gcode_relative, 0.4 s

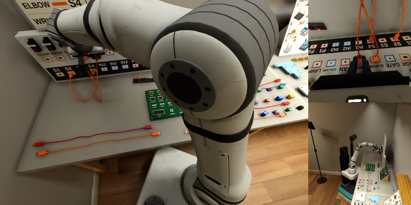R 342 580 159, 52 32 -79, -52 86 0, 15. Base. Head 21 56. Camera -10 176 498, 52 20 -83, 36 -93 0

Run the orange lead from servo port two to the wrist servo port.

G91 G1 X7.0 Y5.0 Z-2.2 A0.0 B0.0 C0.0 S0.0
